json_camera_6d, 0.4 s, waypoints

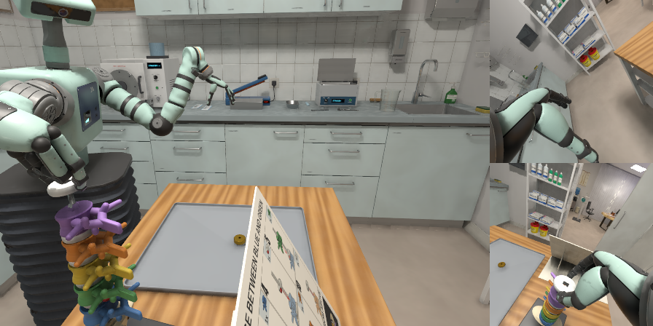R -205 20 315, 11 70 71, 96 12 -26, 16, tips 13 19 104, 13 59 105, 5 37 56. L -100 -247 1147, 1 93 37, -98 8 -17, 81, tips 13 10 103, 18 -89 104, 3 -90 105. Base. Camera 1305, -1 -93 -37
{"right": {"position": [-0.205, 0.020, 0.315], "rotation": [0.271, -0.703, 0.658, 0.957, 0.122, -0.264], "gripper": 0.016, "thumb": [0.013, 0.019, 0.104], "index": [0.013, 0.059, 0.105], "middle": [0.005, 0.037, 0.056]}, "left": {"position": [-0.100, -0.247, 1.147], "rotation": [0.189, 0.366, -0.911, -0.982, 0.077, -0.173], "gripper": 0.081, "thumb": [0.013, 0.010, 0.103], "index": [0.018, -0.089, 0.104], "middle": [0.003, -0.090, 0.105]}, "base": [0.000, 0.000, 0.000]}

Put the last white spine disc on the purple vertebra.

{"right": {"position": [-0.205, 0.021, 0.316], "rotation": [0.271, -0.703, 0.657, 0.957, 0.122, -0.264], "gripper": 0.001, "thumb": [0.013, 0.023, 0.103], "index": [0.013, 0.055, 0.104], "middle": [0.005, 0.037, 0.056]}, "left": {"position": [-0.100, -0.247, 1.147], "rotation": [0.189, 0.366, -0.911, -0.982, 0.077, -0.172], "gripper": 0.081, "thumb": [0.013, 0.010, 0.103], "index": [0.018, -0.089, 0.104], "middle": [0.003, -0.090, 0.105]}, "base": [0.000, 0.000, 0.000]}
